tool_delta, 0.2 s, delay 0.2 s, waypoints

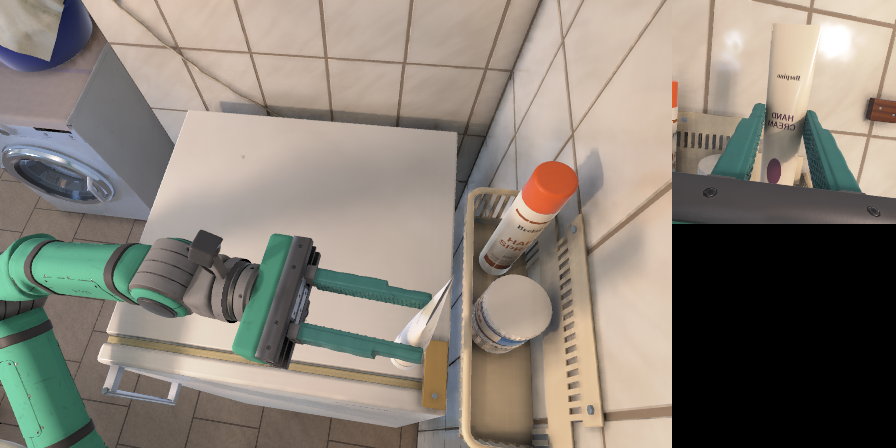R 52 422 94, 96 -15 -25, -25 0 -97, 41. Camera 2056, -5 90 44, 100 6 0

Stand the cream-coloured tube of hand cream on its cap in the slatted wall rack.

R509521523496518499490
